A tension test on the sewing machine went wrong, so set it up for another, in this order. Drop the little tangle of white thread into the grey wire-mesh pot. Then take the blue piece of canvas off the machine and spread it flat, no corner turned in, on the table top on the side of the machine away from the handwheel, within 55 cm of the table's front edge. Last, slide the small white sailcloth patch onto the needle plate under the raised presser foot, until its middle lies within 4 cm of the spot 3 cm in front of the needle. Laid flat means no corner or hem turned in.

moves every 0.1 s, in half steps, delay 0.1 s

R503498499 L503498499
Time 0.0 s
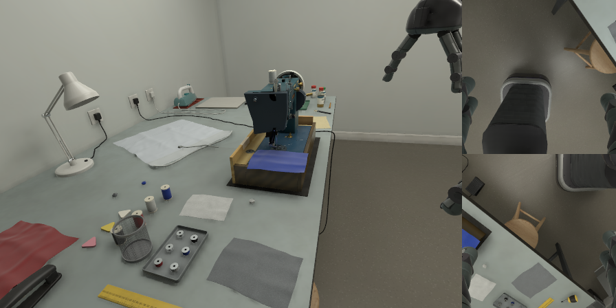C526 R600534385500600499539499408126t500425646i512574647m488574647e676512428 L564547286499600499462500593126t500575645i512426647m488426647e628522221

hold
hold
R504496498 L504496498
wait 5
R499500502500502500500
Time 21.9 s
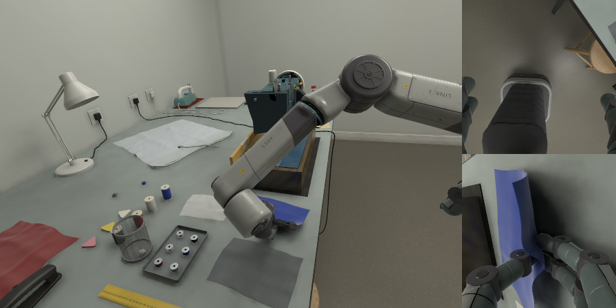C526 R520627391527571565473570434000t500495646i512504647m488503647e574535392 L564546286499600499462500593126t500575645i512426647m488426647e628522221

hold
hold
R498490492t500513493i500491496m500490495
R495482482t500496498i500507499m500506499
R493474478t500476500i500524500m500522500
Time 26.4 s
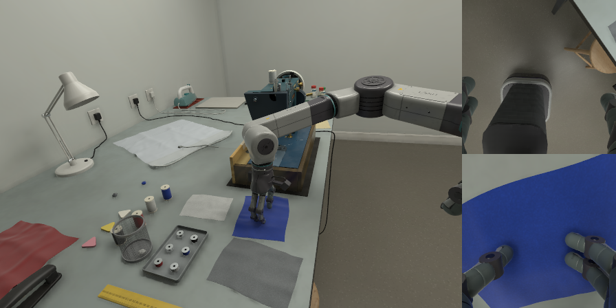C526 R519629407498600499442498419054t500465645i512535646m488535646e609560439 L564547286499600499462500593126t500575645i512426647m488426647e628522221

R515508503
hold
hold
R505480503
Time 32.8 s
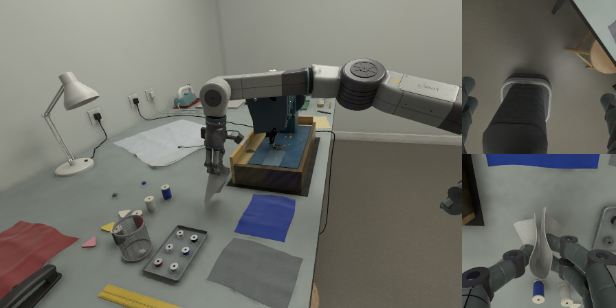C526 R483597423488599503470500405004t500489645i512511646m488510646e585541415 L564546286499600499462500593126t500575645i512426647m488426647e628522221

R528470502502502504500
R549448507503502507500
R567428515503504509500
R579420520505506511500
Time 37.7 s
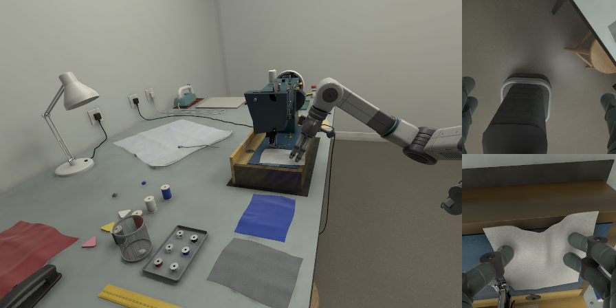C526 R555607459457590509464493407053t500467645i512539646m488535647e659605438 L564546286499600499462500593126t500575645i512426647m488426647e628522221

R529506546505500511500t500495501i500497501
R526508547505502511500t500495501i500495501
R529510546503502509500i500493500
R525510534503500507500t500496501i500491500
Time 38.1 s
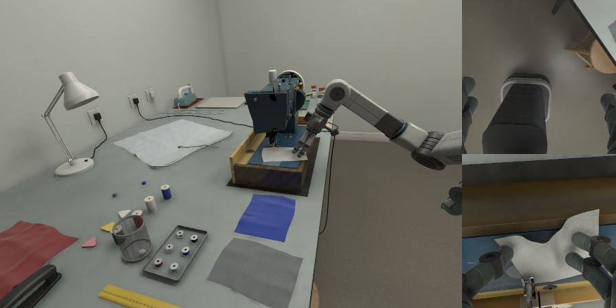C526 R560607468449585512464492407057t500464645i512542647m488536647e664609435 L564546286499600499462500593126t500575645i512426647m488426647e628522221

Rt500495501
Ri500491500
R502510504i500491499
Rt500497500i500494499m500499500
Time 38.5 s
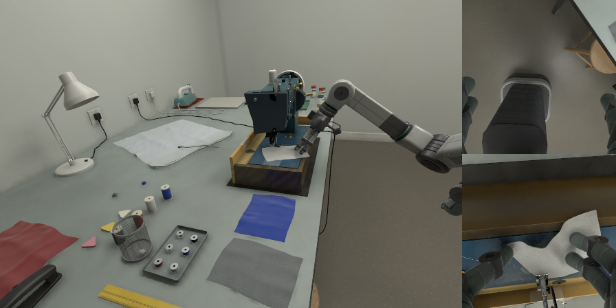C526 R562607471447584512465491407056t500464646i512539647m488536647e666609434 L564546286499600499462500593126t500575645i512426647m488426647e628522221

R499498504501498498500t500501500i500493499m500497500
R494480501500494500500t500506499i500496499m500495499
R483474493499484509500t500515497i500490499m500489498
R471478482499474516500t500523494i500485497m500483496
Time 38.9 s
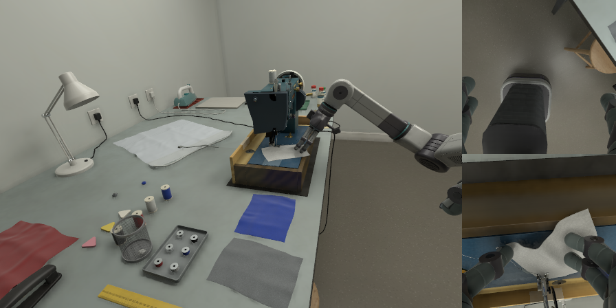C526 R561605471446584510468491406048t500468645i512533646m488532646e664609435 L564547287500600499462501593126t500575645i512426647m488426647e628522221

R472494484500474514500t500495501i500501501m500503501
R479506488501482513500 L504498498
R490516493500492507500m500510502
R498520496
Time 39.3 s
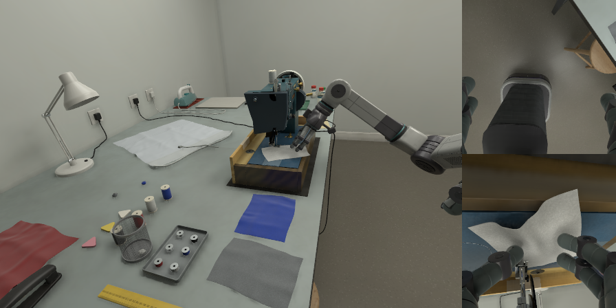C526 R555605468438578501484489402045t500469645i512530646m488531646e662611433 L564546286499600499462500593126t500575645i512426647m488426647e628522221

R502514497500498500500i500502500
R504508498
hold
hold
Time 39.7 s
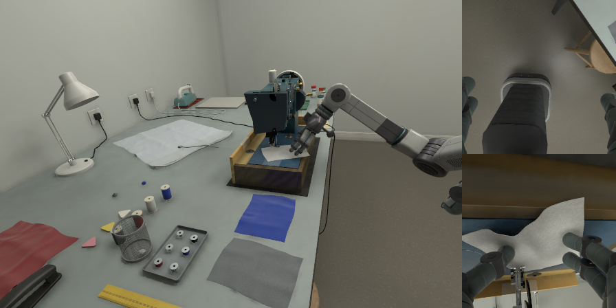C526 R555607468437578501485489402050t500466645i512532646m488533647e663612432 L564546286499600499462500593126t500575645i512426647m488426647e628522221

hold
R504506501496504499500t500500501
R505506503494508498500
R507506507494516498500
R509506511497524498500
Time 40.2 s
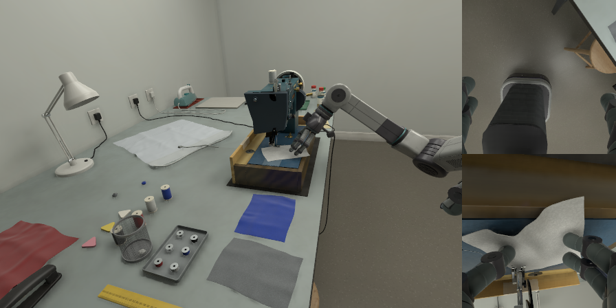C526 R555607468437578502482488402048t500467645i512533646m488533647e663612432 L564547286499600499462500593126t500575645i512426647m488426647e628522221

R510506514497530498500t500497501 L504496498
R510506517498530499500t500495501
R509506516498528499500t500493501
R510506514497524501500t500492501
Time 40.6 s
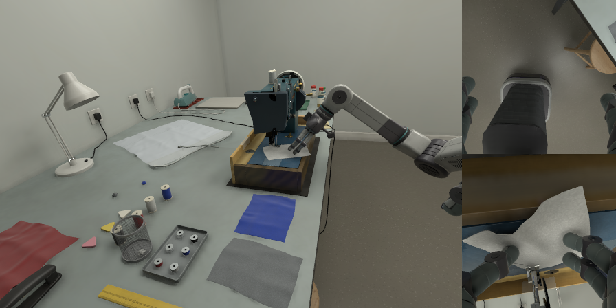C526 R556607471439578514464488408045t500471645i512533646m488533647e664613432 L564546286499600499462500593126t500575645i512426647m488426647e628522221

Rt500491501
R507504505498506499500t500491501
Rt500491501
Rt500491501
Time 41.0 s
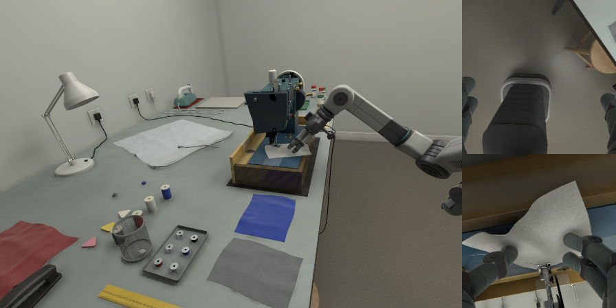C526 R557607472440577519456488411048t500468645i512533646m488533647e665613432 L564546286499600499462500593126t500575645i512426647m488426647e628522221

Rt500490502i500501500m500501500
R510496500t500484501i500506500m500506500
R518482495t500479500i500510500m500510500
R531464490t500482499
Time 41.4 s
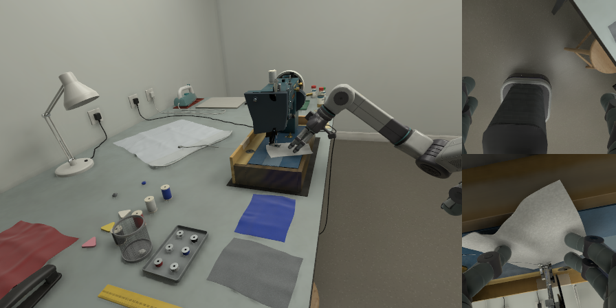C526 R558606472440578519456488411067t500454646i512538647m488538647e665613432 L564547286500600499462500593126t500575645i512426647m488426647e628522221

R545448485t500496499
R555440477t500506500
R560436473t500509500 L504498498
R556440475
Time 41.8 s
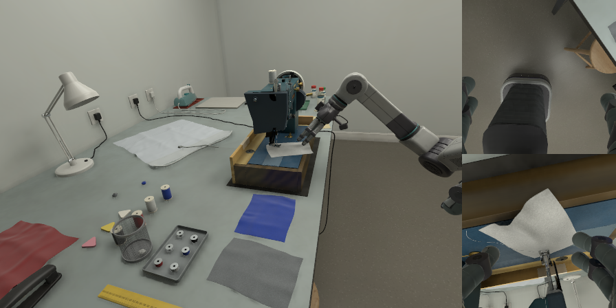C526 R569594468440578519456487411073t500453645i512543646m488543647e669611432 L564546286499600499462500593126t500575645i512426647m488426647e628522221

R543452483e512486508
R524468490e510484510
R511484495
hold
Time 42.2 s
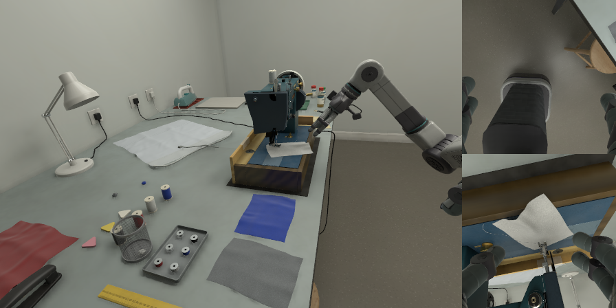C526 R574588465440578519456487411070t500455645i512543646m488543647e671609433 L564546286499600499462500593126t500575645i512426647m488426647e628522221

hold
hold
hold
hold
